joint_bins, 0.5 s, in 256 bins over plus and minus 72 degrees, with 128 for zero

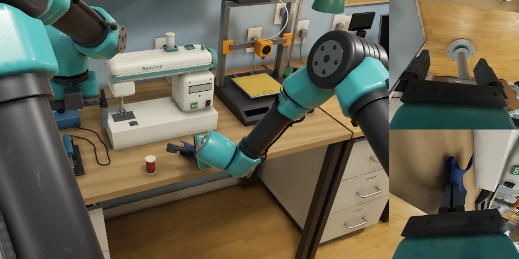R joints -3 63 101 -152 41 56, 771 -78 23, 78 -6 -63, 62 -4 78, 3. L joints -10 28 101 -24 57 24, 609 250 284, 0 0 -100, 0 -100 0, 94. Camera -64 214 699, 79 -26 -56, -29 -96 3

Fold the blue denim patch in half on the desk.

128 122 135 128 129 128 0 128 128 128 128 128 128 255
